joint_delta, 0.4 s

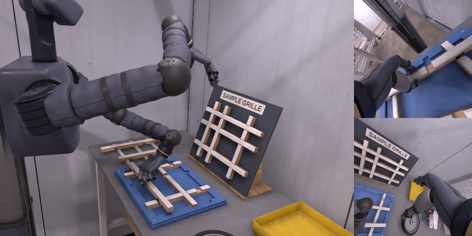R joints 105 14 -73 89 -112 100 -110, 554 11 492, 0 0 -100, 100 0 0, 96, tips 15 -12 123, 21 106 124, 4 106 125, -13 107 122, -28 104 102. L joints 44 25 -66 83 84 -101 -112, 390 106 41, -1 -1 -100, 97 26 -1, 17, tips 15 -31 124, 23 -63 125, 6 -63 125, -10 -43 56, -22 -42 51. Torso joints 849. Camera 209 -969 712, 25 91 -33, 97 -26 3

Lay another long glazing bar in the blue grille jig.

L492494496477492512483485t502482494i499509497m500508497r500500500l501500501
